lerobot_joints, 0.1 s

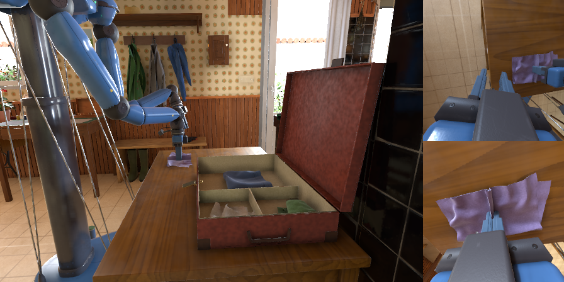R joints -48 21 64 0 -85 49, 397 141 14, 0 0 -100, -1 -100 0, 4. L joints 32 -4 115 19 -101 -41, 421 345 135, 30 -19 -94, -26 -96 11, 31. Torso joints 704. Base. Camera 505 -1019 388, 5 97 -24, 100 -6 -2
{"right_j1.pos": -48.3, "right_j2.pos": 20.9, "right_j3.pos": 63.8, "right_j4.pos": 0.3, "right_j5.pos": -84.9, "right_j6.pos": 48.8, "right_grip.pos": 4, "left_j1.pos": 32.0, "left_j2.pos": -3.7, "left_j3.pos": 114.8, "left_j4.pos": 18.9, "left_j5.pos": -101.1, "left_j6.pos": -40.7, "left_grip.pos": 33, "t1.pos": 704.4, "forward.pos": 0.0, "left.pos": 0.0, "turn_left.pos": 0.0}

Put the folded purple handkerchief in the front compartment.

{"right_j1.pos": -48.3, "right_j2.pos": 20.2, "right_j3.pos": 66.6, "right_j4.pos": 0.3, "right_j5.pos": -86.8, "right_j6.pos": 48.8, "right_grip.pos": 0, "left_j1.pos": 32.0, "left_j2.pos": -3.8, "left_j3.pos": 115.0, "left_j4.pos": 18.9, "left_j5.pos": -101.1, "left_j6.pos": -40.7, "left_grip.pos": 33, "t1.pos": 704.5, "forward.pos": 0.0, "left.pos": -0.1, "turn_left.pos": 0.0}
